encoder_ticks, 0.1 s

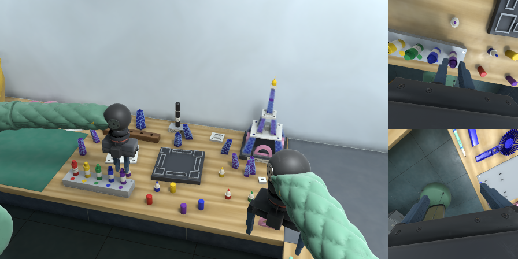R joints -3 115 19 125 -61 87 -141, 536 -442 1049, 0 0 -100, 0 -100 0, 110. L joints 94 45 -86 113 -85 95 -96, 703 146 898, 0 0 -100, 27 -96 0, 23. Torso joints 480. Base. Camera -110 -560 1767, 74 39 -55, 48 -87 3
2012,3354,2262,3466,1349,3042,442,110,3123,2557,1066,3333,1084,3127,960,23,480,0,0,2048

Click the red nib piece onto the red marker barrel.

2012,3354,2261,3466,1349,3042,442,110,3135,2557,1058,3332,1093,3126,960,34,480,0,0,2048
